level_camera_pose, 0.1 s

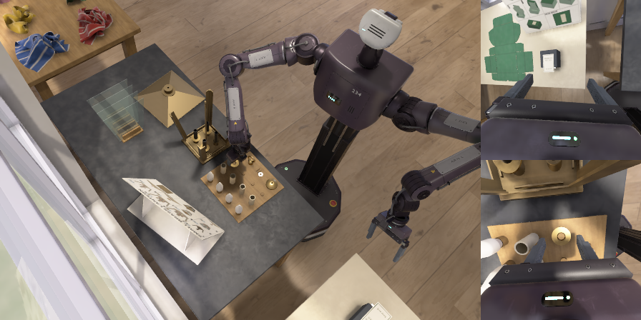R 85 1674 909, -11 99 13, 77 0 64, 62. L 589 1328 390, -10 88 -46, -52 35 78, 110. Base. Camera 1725, 6 88 48, 100 -7 0
R521919477489599513577500564062 L647832348490588454448535578110 B500500500

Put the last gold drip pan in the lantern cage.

R521923477489599513577500564062 L647832347
